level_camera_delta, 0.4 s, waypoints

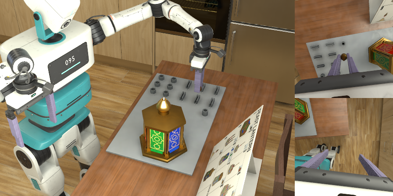R -360 830 917, 0 100 0, -57 0 -82, 128. L 211 971 1341, 0 100 0, -39 0 -92, 25. Base. Camera 1997, -1 61 79, 100 1 0

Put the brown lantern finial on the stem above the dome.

R500500500 L432394410500500500476 B500500500
